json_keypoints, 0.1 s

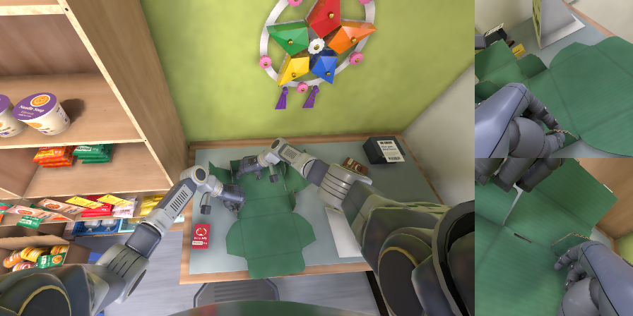R 517 -96 865, 1 0 -100, 15 99 1, 51, tips 17 1 124, 15 90 125, 6 44 74, -10 40 66, -22 39 60. L 361 -30 913, -20 -7 -98, -4 100 -7, 0, tips 15 -39 124, 17 -51 125, 6 -44 72, -10 -40 64, -21 -39 57. Base. Head -6 57. Camera 94 -7 1689, 54 -5 -84, -10 -99 0
{"right": {"points": [515.6, -96.3, 985.2, 511.4, -130.8, 865.0, 521.8, -60.7, 865.4], "thumb": [16.9, 1.2, 123.9], "index": [14.8, 90.5, 125.0], "middle": [6.3, 43.6, 74.4], "ring": [-9.9, 40.1, 66.1], "little": [-21.6, 39.2, 59.6]}, "left": {"points": [385.9, -21.3, 1029.9, 360.9, -20.0, 912.1, 361.8, -40.0, 913.4], "thumb": [15.3, -39.3, 123.9], "index": [16.7, -51.0, 125.1], "middle": [6.3, -43.6, 71.8], "ring": [-9.8, -40.1, 63.8], "little": [-21.3, -39.2, 57.4]}, "base": [0.0, 0.0, 0.000], "head": [-0.100, 0.999]}

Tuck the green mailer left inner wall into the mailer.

{"right": {"points": [511.2, -99.3, 968.6, 508.5, -126.8, 848.5, 516.5, -71.3, 848.7], "thumb": [7.9, 9.9, 123.9], "index": [14.0, 95.2, 124.9], "middle": [6.3, 43.6, 75.0], "ring": [-9.7, 40.2, 66.6], "little": [-21.3, 39.3, 59.7]}, "left": {"points": [396.8, -20.6, 1035.0, 371.4, -19.4, 917.3, 372.2, -39.3, 918.6], "thumb": [19.1, -69.5, 108.5], "index": [23.4, -20.3, 106.7], "middle": [6.3, -43.6, 68.8], "ring": [-9.8, -40.1, 60.8], "little": [-20.3, -40.2, 54.4]}, "base": [0.1, 0.0, 0.000]}
